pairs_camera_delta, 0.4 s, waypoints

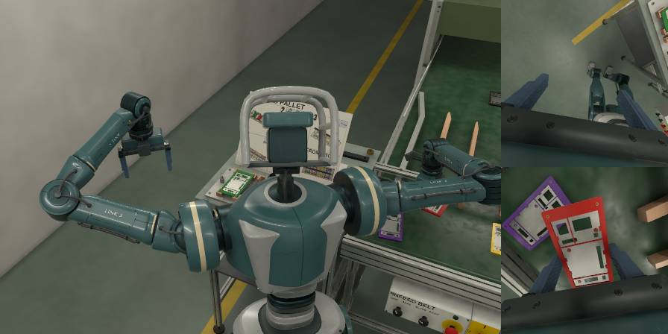R 585 109 1538, 3 80 60, 63 -48 61, 75. L -294 7 1304, 2 80 60, 96 -17 20, 110. Base. Camera 1121, -1 -80 -60

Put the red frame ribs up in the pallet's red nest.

R: position x=-142 y=-19 z=+29 rotation rx=+0.7 ry=+17.2 rz=+13.1 grip=-10 | L: position x=+0 y=+0 z=+0
